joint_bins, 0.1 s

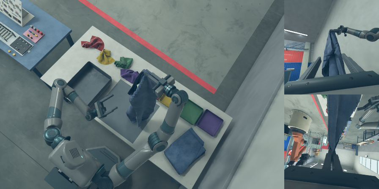R joints 115 18 -41 42 114 -89 148, 697 -68 1834, 18 93 -32, -98 18 -3, 5. L joints 73 45 -107 140 107 76 -68, 525 75 1439, 65 -45 61, -56 -83 0, 90. Torso joints 941. Base. Camera 205 -327 2976, 30 16 -94, 59 -80 5

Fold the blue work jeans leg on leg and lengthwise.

128 128 128 128 128 128 128 14 128 128 128 128 128 128 128 179 128 128 128 128
